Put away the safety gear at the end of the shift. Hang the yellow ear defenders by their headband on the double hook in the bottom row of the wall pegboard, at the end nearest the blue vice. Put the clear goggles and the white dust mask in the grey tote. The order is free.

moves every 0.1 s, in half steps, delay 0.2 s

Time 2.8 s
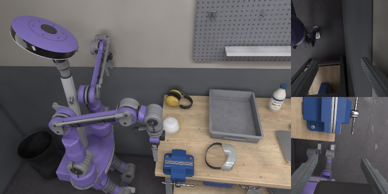C543 R499718391501600499486499401080e397671403 L420718555501600499513500599080e412680455

hold
R502492500 L500494500
R502476500e500480500 L502480500e504480501
R504460501500500498500e498460500 L504462501500500498500e506460499
R506450499e498448500 L506452499e510448497
R506454499e498450500 L506454499e510450497
R500460500e496454501 L502460500e512452498
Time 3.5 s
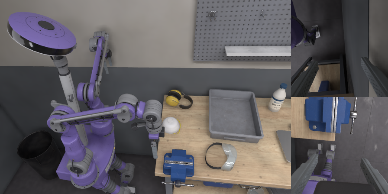C543 R500711391502600499486499401080e398667403 L420712555503600499513500599080e412676455

R494476501e492458501 L494474501500500502500e515456496
R494496501500500502500 L492490501
hold
R496506499
hold
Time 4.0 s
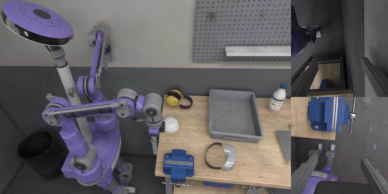C543 R500705391501600499486499401080e396656403 L420705555501600499513500599080e416664454

hold
L511498495
L515500492
L507502495
hold
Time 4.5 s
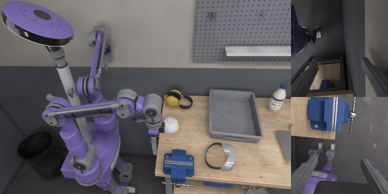C543 R500705391501600499486499401080e396657403 L420705554502600499513500599080e415665454

hold
hold
hold
hold
L498488500
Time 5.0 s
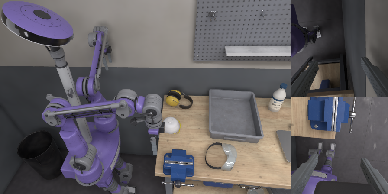C543 R499705391501600499486499401080e396657403 L421705554502600499513500599080e415665454

L498472500
L499450496
L501430492
L503416490500500502500
L505410491
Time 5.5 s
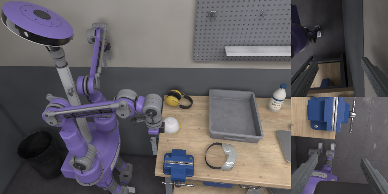C543 R499705391501600499486499401080e396657403 L420697553502600499513500599080e415664455

L511414491
L522420489
L545426484
L568434477
L580460475
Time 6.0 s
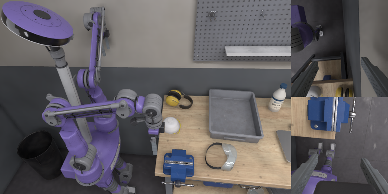C543 R499705391501600499486499401080e396657403 L424674551501600499513501599080e415661464

L585488474
L589512472
L591528470
L587538470
L581542469
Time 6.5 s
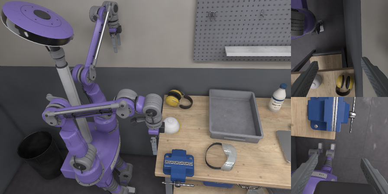C543 R499705391501600499486499401080e396657403 L446669544500600500513500599080e409659471

L575544466
L571544466
L568546463
L564550459
L561556456
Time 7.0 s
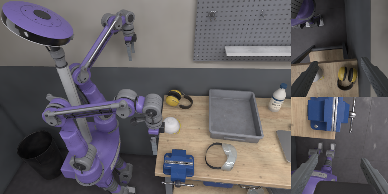C543 R499705391501600499486499401080e396657403 L467679535500600500513500599080e401659474

L559560456
L555564453
L553568453
L549570450
L547572450
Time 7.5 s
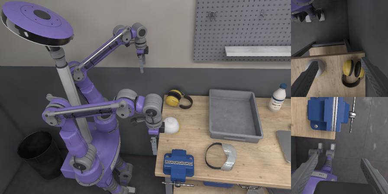C543 R499705391501600499486499401080e396657403 L483695523500600500513500599080e395659478

L545576452
L543580454
L536576457
L528568461
L516550472
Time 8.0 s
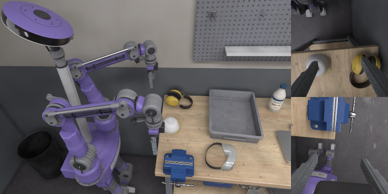C543 R499705391501600499486499401080e396657403 L495716510500600500513500599080e395658483

L508530483
L503514492
hold
hold
hold
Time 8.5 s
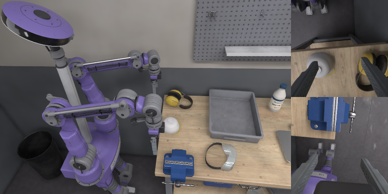C543 R499705391501600499486499401080e396657403 L498726504501600499513500599080e396658486

L507506491
L515514480500500500492
L530526460
L543538441500500500484
L548548432
L548554430500500498492
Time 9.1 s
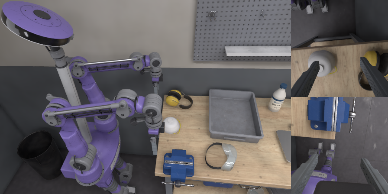C543 R499704391501600499486499401080e396657403 L502729500501600499513500599072e399658487

L545558438
L540560447498500500496
L532560458498500500500
L527558467498500500497
L519550476
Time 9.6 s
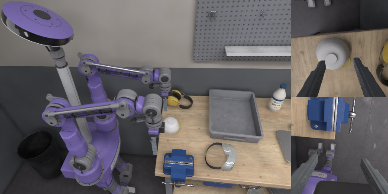C543 R499705391501600499486499401080e396657403 L514744483501600500513500599052e413657490

L514542484
L509530491
L505518497
L500508500
hold
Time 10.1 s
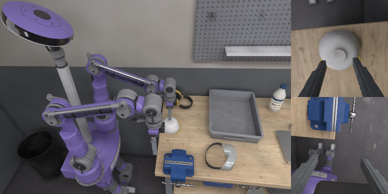C543 R499705391501600499486499401080e396657403 L519756477501600499513501599049e423657489

hold
L500504500
L500510498500500500497
L502518498
L503526496
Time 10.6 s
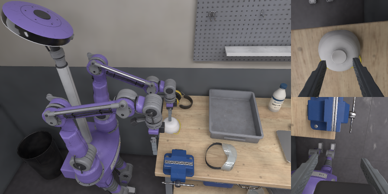C543 R499705391501600499486499401080e396657403 L519758477501600499513501599049e423658489

L501528496
L498528498500500500497
L500520500
L500512500
L500506500
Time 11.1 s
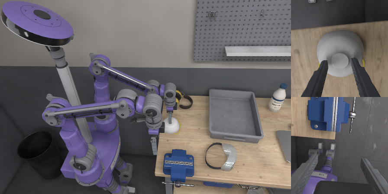C543 R499705391501600499486499401080e396657403 L519765476501600499513501599043e427658488

hold
hold
L500500500500500500497
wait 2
L500500500500500500497
hold
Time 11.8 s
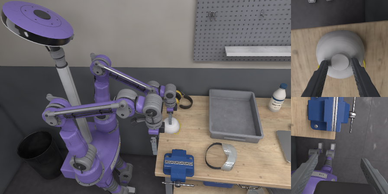C543 R499705391501600499486499401080e396657403 L519766476501600499513501599040e428658488

L500500500500500500497
hold
L500500500502500500497
hold
L500500500500500500497
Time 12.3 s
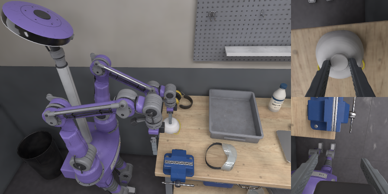C543 R499705391501600499486499401080e396657403 L519766476501600499513501599035e428658488

L500500500500500500497
L500500500500500500497
L500500500500500500497
L500500500500500500497
L500500500500500500497
L500500500500500500497
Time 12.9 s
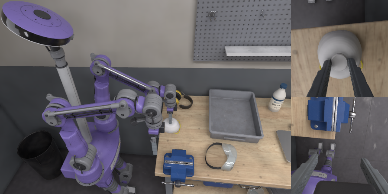C543 R499705391501600499486499401080e396657403 L519766476501600500513500599031e428658488

L500500500500500500497
L500500500500500500497
L500494500500500500497
L500486502500500500497
L502474502500500500497
L504462503500500500497
L504458503500500500497
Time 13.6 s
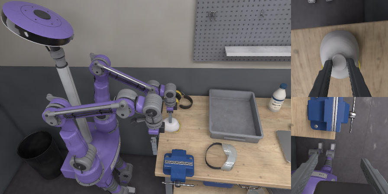C543 R499705391501600499486499401080e396657403 L519764476501600500513500599028e427658488

L504460503500500500497
L504470503500500500497
L502480502500500500497
L500490500500500500497
L500498500500500500497
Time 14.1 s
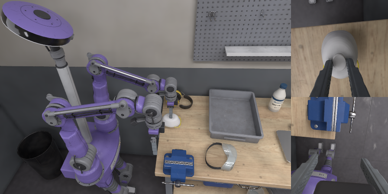C543 R499705391501600499486499401080e396657403 L520754477501600500513500599026e423658489

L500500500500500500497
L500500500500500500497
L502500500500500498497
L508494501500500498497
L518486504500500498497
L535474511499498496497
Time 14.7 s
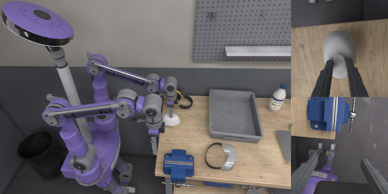C543 R499705391501600499486499401080e396657403 L521753477502600500513500599023e423657489

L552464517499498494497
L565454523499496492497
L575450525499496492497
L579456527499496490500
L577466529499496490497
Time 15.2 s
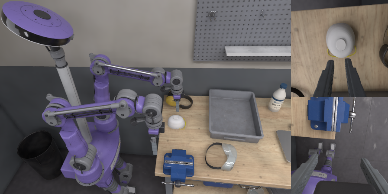C543 R499705391501600499486499401080e396657403 L533744481507600499511500599017e427658489

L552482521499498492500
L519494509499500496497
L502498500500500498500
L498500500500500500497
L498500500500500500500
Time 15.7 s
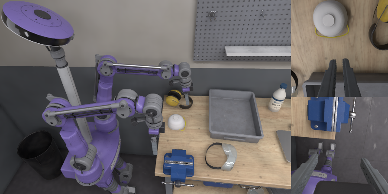C543 R499705391501600499486499401080e396657403 L547738486512599498509501600011e436660489

L500500500500500500497
L500502500500500500528
L492508499500500502500
L482518496500500502540
L469530492501502504536
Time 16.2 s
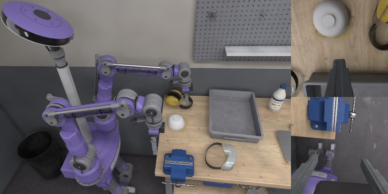C543 R499705391501600499486499401080e396657403 L546738486512599498509501600002e436660489

L457540490501502506538
L451548489501504508500
L451554491501504510525
L457556492503504510500
L466554495503502508504
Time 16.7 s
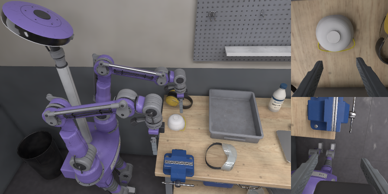C543 R499705391501600499486499401080e396657403 L536748484507600499512501599069e432659489

L476550497501502506500
L484548498
L492542499
L494534499
L496526499
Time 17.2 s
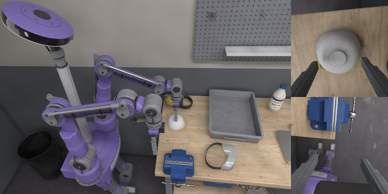C543 R499705391501600499486499401080e396657403 L529762483502600500513500599080e433660488

L498520498
L500514500
L500510500
hold
hold
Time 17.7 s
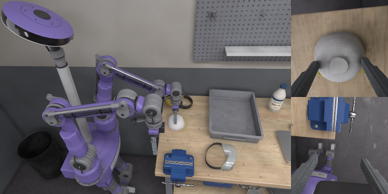C543 R499705391501600499486499401080e396657403 L528768483502600500513500599080e436660488

L502500500
L502500500
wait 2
L500502500
L500504500
L500506500
L500510500
L500512500
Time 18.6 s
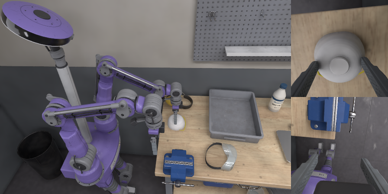C543 R499704391501600499486499401080e396657403 L528769483502600500513500599080e436660488

hold
hold
hold
hold
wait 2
L500510500
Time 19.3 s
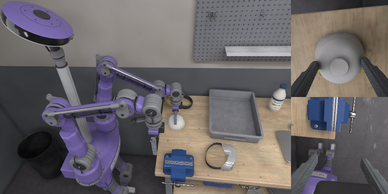C543 R499705391501600499486499401080e396657403 L528769483502600500513500599080e437661488

L500512500
L502512500
L502514500
L502516502
L502518500
L502520500
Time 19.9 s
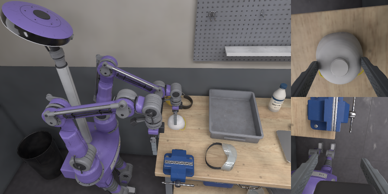C543 R499704391501600499486499401080e396657403 L528770483502600500513500599080e437661488

L502520500
L502520500
L502520500
hold
L502518502498500502500
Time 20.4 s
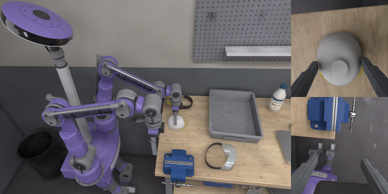C543 R499705391501600499486499401080e396657403 L528771483502600500513500599080e438661488

hold
hold
hold
hold
hold
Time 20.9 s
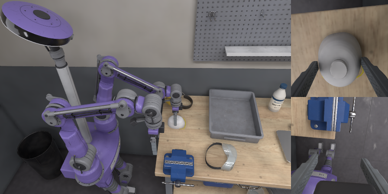C543 R499705391501600499486499401080e396657403 L528772483501600500514500599080e438661488

L502508500
L500512500
L500514500
L500518500
L500520498
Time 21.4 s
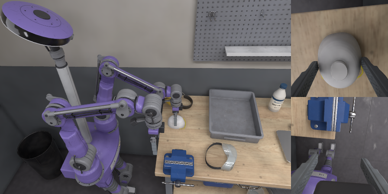C543 R499704391501600499486499401080e396657403 L528773483501600499514500599080e439661488

L502522498
L502522498
hold
L502502500
hold
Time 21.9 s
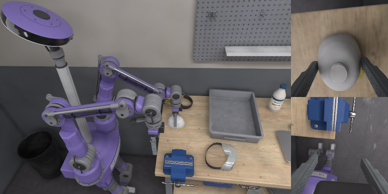C543 R499705391501600499486499401080e396657403 L528774482501600499514500599080e440662488

hold
L500500500
hold
L500500500500500500497
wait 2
L498500500500500500497
L500500500500500500497
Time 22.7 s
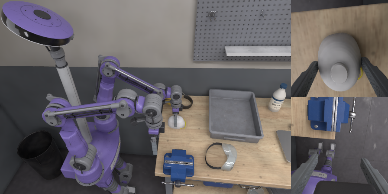C543 R499704391501600499486499401080e396657403 L528775482501600499514501599079e440662488

L500500500500500500497
L500500500500500500497
L500500500500500500497
L500502500500500500497
L500502500500500500497
L500500500500500500497
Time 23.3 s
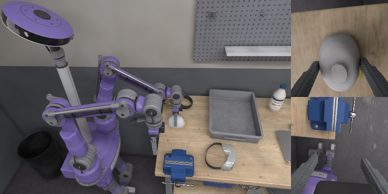C543 R499704391501600499486499401080e396657403 L528774482501600499514501599074e440662488

L500500500500500500497
L498500500500500500497
L498500500500500500497
L500500500500500500497
L500500500500500500497
L500500500500500500497
L500500500500500500497
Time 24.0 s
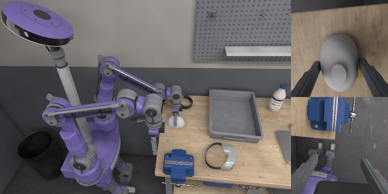C543 R499704391501600499486499401080e396657403 L528775482501600499514501599070e440662488

L500500500500500500497
L500500500500500500497
L500500500500500500497
L500500500500500500497
L500500500500500500497
L500500500500500500497
L502496500500500500497
L502490502500500500497
L506478503500500500497
L510466501500500500497
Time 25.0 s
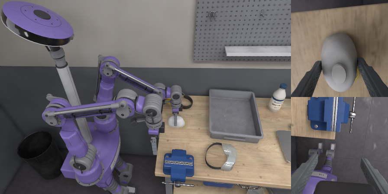C543 R499705391501600499486499401080e396657403 L528774482501600499514501599065e440662488

L510462501500500500497
L510464503500500500497
L508472503500500500497
L504482503500500500497
L502492500500500500497
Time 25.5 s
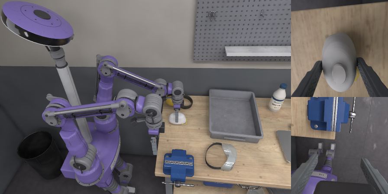C543 R499705391501600499486499401080e396657403 L531766483501600499514501599063e437661488

L502498500500500500497
L500500500500500500497
L500500500500500500497
hold
L506494503
L515486506500500498500
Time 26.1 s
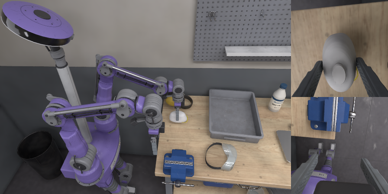C543 R499705391501600499486499401080e396657403 L531763483501600499514501599062e436661488

L531470512501498496500
L544456516499496494500
L558448520499496490500
L567444524499496490500
L575450529499496490500
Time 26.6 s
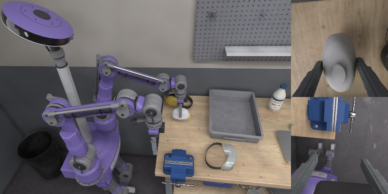C543 R499705391501600499486499401080e396657403 L537757486504600499512501599061e438661489

L579462529500496488500
L582474532500494486500
L584480536498492486500
L588486537498492486500
L591490539500494484500
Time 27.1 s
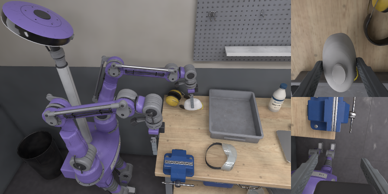C543 R499705391501600499486499401080e396657403 L558746493514599499508500600061e447665490

L593492539500494484500
L592492537500492484500
L588494535500492484500
L582496532500494486500
L579504527500496488500
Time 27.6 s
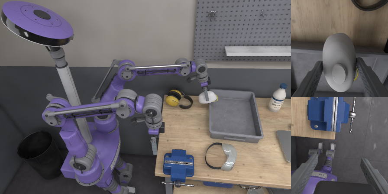C543 R499705391501600499486499401080e396657403 L582742504527596499501500600061e462674494

L578516523499496492500
L572528518501498494500
L565536513501498494500
L545540508501498494500
L528540504
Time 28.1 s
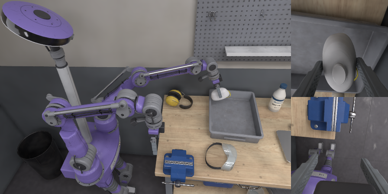C543 R499705391501600499486499401080e396657403 L604745511535594500497501600061e479690498

R498500500 L514540502500500500500
L508542499500500502500
L506544499500500502500
L504546499499500504500
L502544500
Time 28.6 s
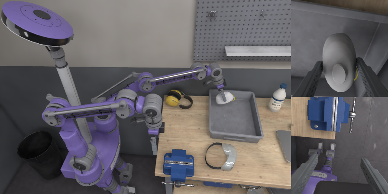C543 R499705391501600499486499401080e396657403 L611756512537593501496501600061e485701499

L500540500499500504519
L498530500
L498514500
L490480499
L478446497
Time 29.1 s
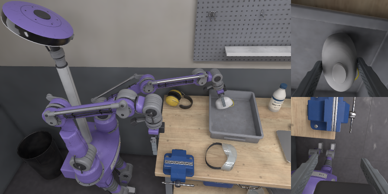C543 R499705391501600499486499401080e396657403 L612767512534594500496501600070e487704499

L474430498
L476432499
L482442499
L488452500
L492472501
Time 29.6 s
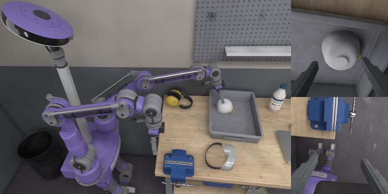C543 R499705391501600499486499401080e396657403 L607755511534594501496501600080e483696498

hold
hold
hold
hold
L497498490500496502500
L495496477498492502500
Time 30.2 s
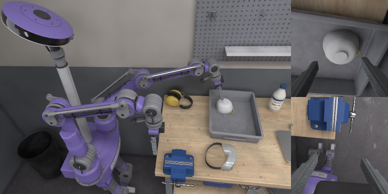C543 R499705391501600499486499401080e396657403 L605748512534594500496501600080e481693498

L490490458494486499500
L486486441490480499500
L484486425488474500500
L484490415486470502500
L482490411484468502500
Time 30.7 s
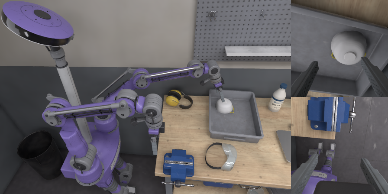C543 R499705391501600499486499401080e396657403 L603746503534594500486505599080e478690495

L483490409484468500500
L483494409486470500500
L483496409486470500500
L483498409486468500500
L485498407486468502500
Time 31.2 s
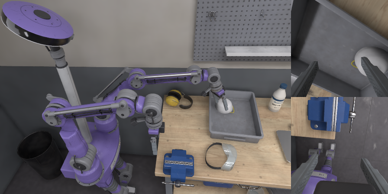C543 R499705391501600499486499401080e396657403 L598744479534594497458518589080e474684487

L487500403484470502500
L488500401484470500500
L488504399486468500500
L488506397486468500500
L490508396484470500500
